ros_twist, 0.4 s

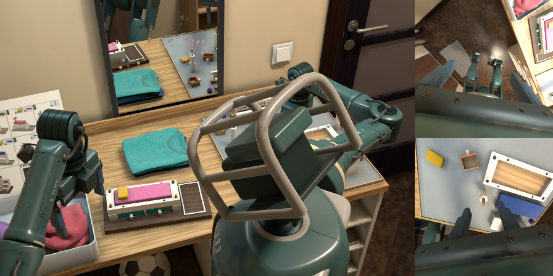R 203 -659 148, 0 0 -100, -26 -97 0, 52. L 406 95 435, 0 0 -100, 0 -100 0, 110. Base. Camera -135 588 1205, 35 -67 -65, -89 -45 -1

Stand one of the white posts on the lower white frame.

right_twist: {linear: {x: 0.003, y: 0.000, z: -0.112}, angular: {x: 0.00, y: 0.00, z: 0.00}}
right_gripper: {position: 0.035}
left_twist: {linear: {x: 0.000, y: 0.000, z: 0.000}, angular: {x: 0.00, y: 0.00, z: 0.00}}
left_gripper: {position: 0.110}
cmd_vel: {linear: {x: 0.000, y: 0.000}, angular: {z: 0.000}}
